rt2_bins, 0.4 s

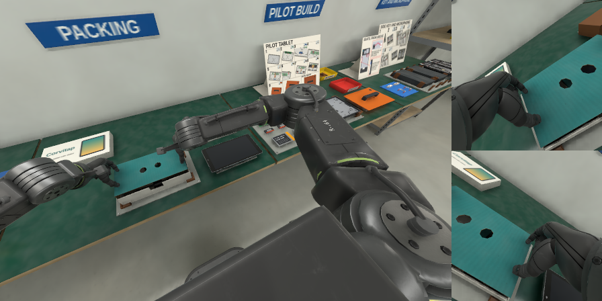R 503 -23 86, 0 20 -98, 100 1 0, 33, tips 12 8 104, 13 71 105, 5 37 62, -8 33 55, -18 33 50. L 502 188 86, -1 -19 -98, -100 -1 1, 33, tips 13 -8 104, 12 -71 105, 6 -36 62, -8 -33 56, -18 -33 50. Base. Camera 124 -32 524, 57 -27 -77, -43 -91 0

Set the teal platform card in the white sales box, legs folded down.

0 127 128 116 127 127 128 150 128 128 128 128 128 128 128 128 128 128 128 128 128 128 128 128 128 115 127 126 128 153 128 128 128 128 128 128 128 128 128 128 128 128 128 128 128 128 128 128
